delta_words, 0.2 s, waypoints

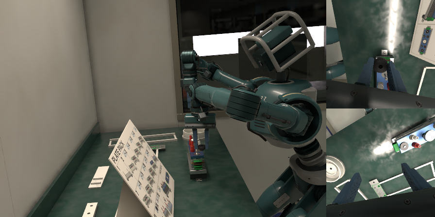R 105 332 1576, 0 100 0, -24 0 -97, 85. L 111 433 1269, 0 100 1, -98 0 22, 29. Base. Camera 1365, -2 21 98, 100 8 0

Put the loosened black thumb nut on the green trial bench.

R left 1 down 3 near 4 cw 9 close 35 L right 7 down 23 near 27 tipaway 0 close 29 B500500500
